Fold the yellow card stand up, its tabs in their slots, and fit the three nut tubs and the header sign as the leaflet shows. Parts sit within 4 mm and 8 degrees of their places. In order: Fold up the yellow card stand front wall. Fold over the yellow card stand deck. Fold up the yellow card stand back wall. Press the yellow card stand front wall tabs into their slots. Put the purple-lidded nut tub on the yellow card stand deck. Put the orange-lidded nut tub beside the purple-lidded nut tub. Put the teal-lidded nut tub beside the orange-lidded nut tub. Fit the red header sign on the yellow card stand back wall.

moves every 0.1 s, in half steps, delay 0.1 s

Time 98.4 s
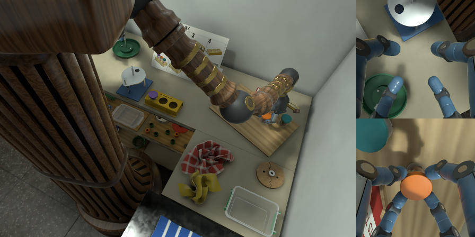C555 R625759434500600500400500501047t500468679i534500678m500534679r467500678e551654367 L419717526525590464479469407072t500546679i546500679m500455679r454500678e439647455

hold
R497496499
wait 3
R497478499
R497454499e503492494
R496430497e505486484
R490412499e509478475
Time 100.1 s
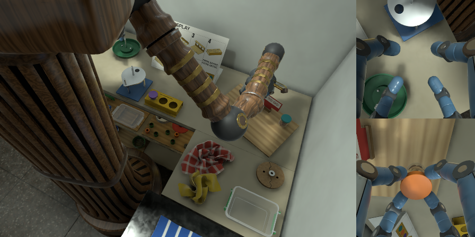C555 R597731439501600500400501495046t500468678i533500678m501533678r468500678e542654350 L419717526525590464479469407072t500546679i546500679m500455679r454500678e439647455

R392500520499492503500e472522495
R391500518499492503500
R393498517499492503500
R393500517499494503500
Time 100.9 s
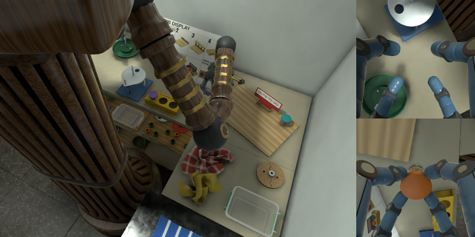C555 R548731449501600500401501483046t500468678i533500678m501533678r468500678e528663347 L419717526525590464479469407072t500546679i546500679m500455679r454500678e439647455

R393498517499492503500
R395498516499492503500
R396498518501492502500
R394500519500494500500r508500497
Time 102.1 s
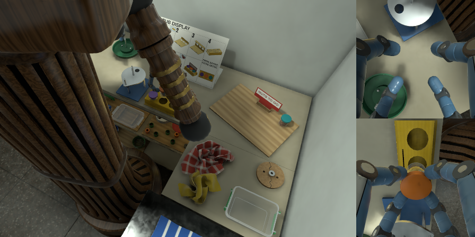C555 R489742461501600500405501469046t500468678i533500678m500533678r468500678e520676362 L419717527525590464479469407072t500546679i546500679m500455679r454500678e439647455

R496522497
R499504498
hold
hold
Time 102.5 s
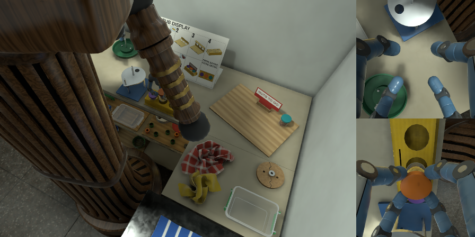C555 R488748461500600500405500469046t500468678i533500678m500533678r468500678e519676362 L419717526525590464479469407072t500546679i546500679m500455679r454500678e439647455

R498510496
R497522495
R497530495
R498534496
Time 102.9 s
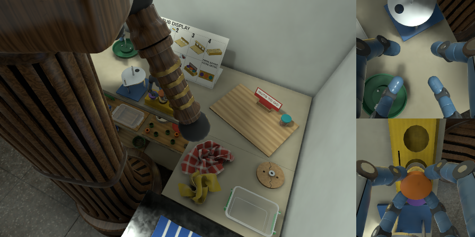C555 R488751461500600500405500469046t500468678i533500678m500533678r468500678e519676362 L419717526525590464479469407072t500546679i546500679m500455679r454500678e439647455

R496536497
R496532497
R497524499
R499516498
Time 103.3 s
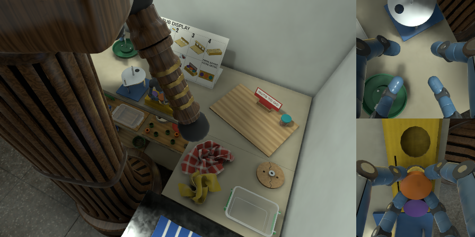C555 R488759461500600500405500469046t500468678i533500678m500533678r468500678e519676362 L419717526525590464479469407072t500546679i546500679m500455679r454500678e439647455

hold
R499500498
hold
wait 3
R496500497
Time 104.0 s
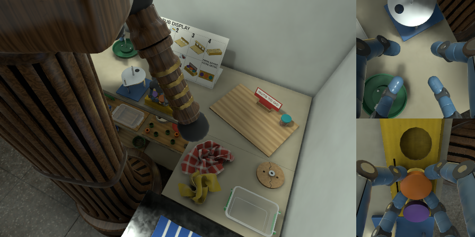C555 R488761461500600500405500469046t500468678i533500678m500533678r468500678e518676362 L419717526525590464479469407072t500546679i546500679m500455679r454500678e439647455

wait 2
Rt500506497i492501497m500492497r505500498
Rt500502499i497500499m500497499r502500499
Rt500499500i501500500m500501500r499500500
Rt500499500m500501500r499500500
Rt500498500i502500500m500502500r498500500
Rt500498500i503500500m500502500r498500500
Rt500494500i506500500m500506500r494500500
Rt500492500i508500500m500508500r492500500
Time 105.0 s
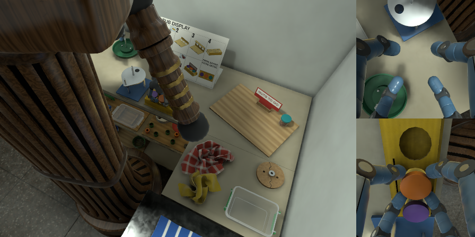C555 R488761461500600500405500469054t500463679i538500678m500537679r464500678e518676362 L419717526525590464479469407072t500546679i546500679m500455679r454500678e439647455

Rt500493500
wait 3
Rr499500500
hold
hold
R499482498
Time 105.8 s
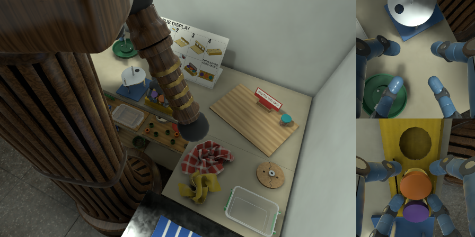C555 R488761461500600500405500469068t500456679i544500678m500544679r457500678e518676362 L419717526525590464479469407072t500546679i546500679m500455679r454500678e439647455

R499460498
R499434498
R501414497
R513406495
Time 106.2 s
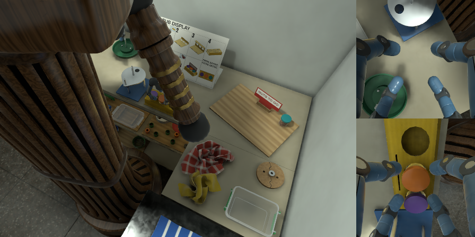C555 R488750460500600500405500469068t500456679i544500678m500544679r456500678e519675361 L419717526525590464479469407072t500546679i546500679m500455679r454500678e439647455

R535412492498502501500
R561432487498504501500
R583456484497504499500
R592478481499506498500
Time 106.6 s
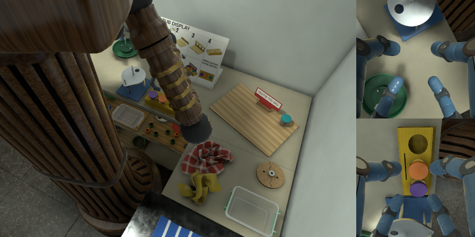C555 R498733458500600500404500471068t500456679i544500678m500544679r456500678e522672357 L419717526525590464479469407072t500546679i546500679m500455679r454500678e439647455

R599492480500506500500
R599498480500506500500
R599498480499506498500
R597498481501506497500
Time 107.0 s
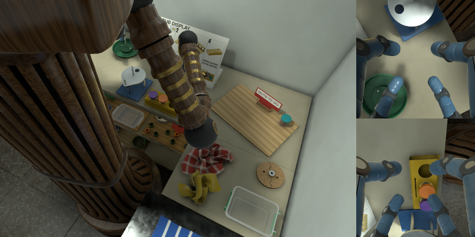C555 R521732454499600500403499475068t500456679i544500678m500544679r456500678e525667350 L419717526525590464479469407072t500546679i546500679m500455679r454500678e439647455

R599498480502506499500
R599498480502506499500
R599498480499506498500
R599498480499506498500
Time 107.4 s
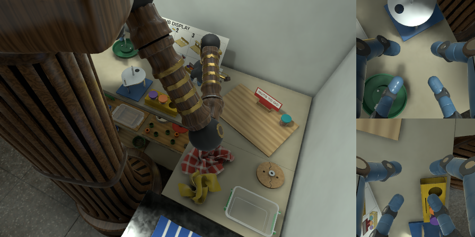C555 R540732451499600500402499479068t500456679i544500678m500544679r456500678e527664347 L419717526525590464479469407072t500546679i546500679m500455679r454500678e439647455

R599498480501506497500
R599498480501506497500
R597498481502508499500
R597498481502508499500
